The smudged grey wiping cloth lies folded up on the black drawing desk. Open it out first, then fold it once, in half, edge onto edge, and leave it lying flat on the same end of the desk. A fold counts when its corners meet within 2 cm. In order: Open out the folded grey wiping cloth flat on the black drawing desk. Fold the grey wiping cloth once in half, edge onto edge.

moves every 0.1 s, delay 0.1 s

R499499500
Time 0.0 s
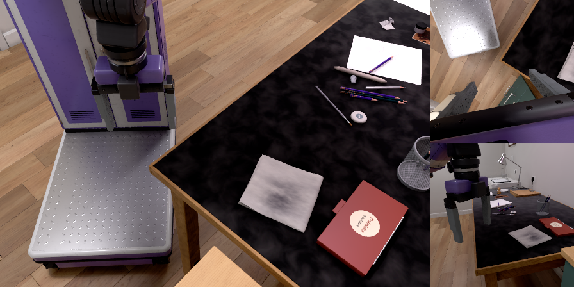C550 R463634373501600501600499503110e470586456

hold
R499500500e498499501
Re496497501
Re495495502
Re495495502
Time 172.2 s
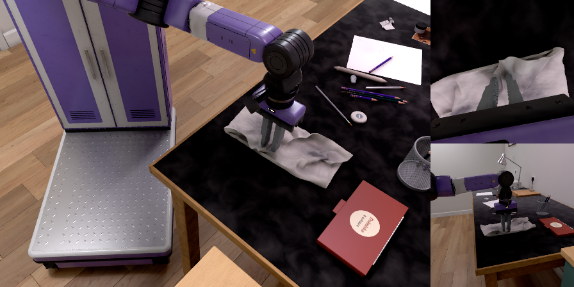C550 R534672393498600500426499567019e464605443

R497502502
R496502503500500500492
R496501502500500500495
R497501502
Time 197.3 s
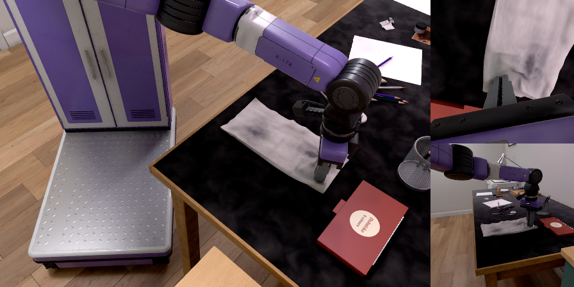C550 R560672369501600502528498596004e485586409

R496499490
R496499490
R496499491
hold
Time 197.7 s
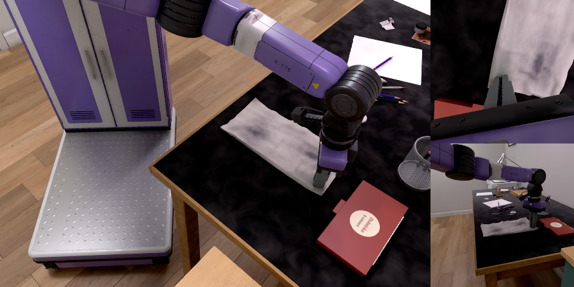C550 R559672365501600502528498596004e485586407

hold
hold
R498498498
R496498497
R495498497
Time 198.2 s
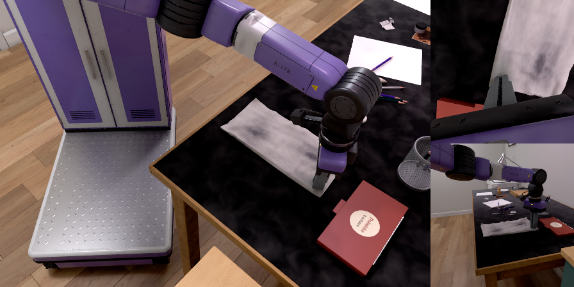C550 R558672363501600502528498596004e485586407

R496497497
R497494498
R498490500500500500540
R499485501499500499540
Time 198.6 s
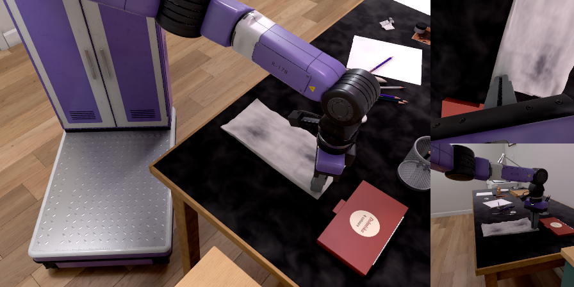C550 R556671362501600502528498596004e485586408

R501482502499499499540
R508482509500499499529
R515484516499498498500
R521487522499498498500
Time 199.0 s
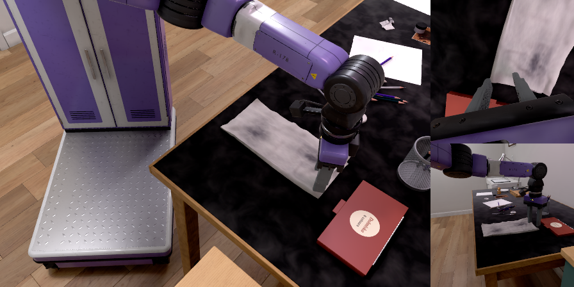C550 R558664363502600502527498596044e485583411

R523490526499498497500
R524493528499497495500
R523496530500496493500
R518499528500497493500
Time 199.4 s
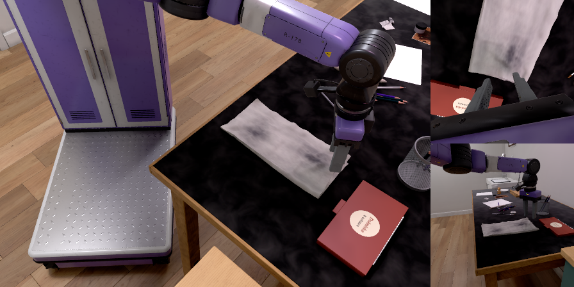C550 R568660374507600500523499597046e486580413

R514500525500497494500
R508500515
R502499505
hold
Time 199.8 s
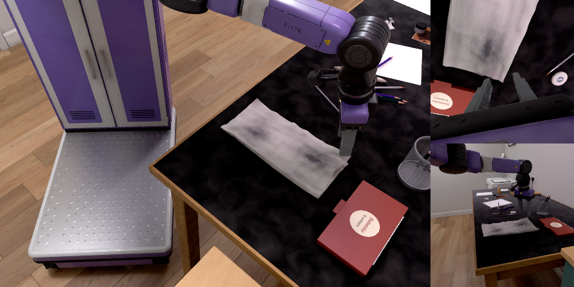C550 R575661384514599500519497598046e485580417

hold
R499499500505505498461
R500499501511509497500
R500498500513511497500
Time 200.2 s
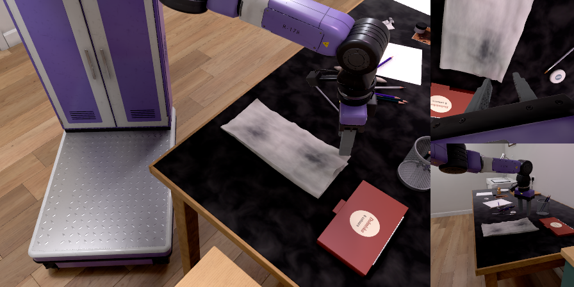C550 R575661384516599503522494597046e485580418

R500498500514511497500
R501499501514511497500
R501498500513511497500
R501499502513511497500
